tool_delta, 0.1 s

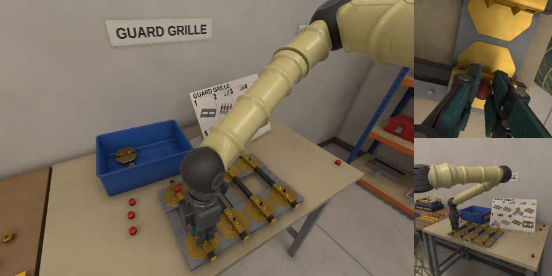R -4 493 259, 0 100 0, 45 0 -89, 16. Base. Camera 555, 1 58 81, 100 -1 0

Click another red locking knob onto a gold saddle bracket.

R501500504500500500484
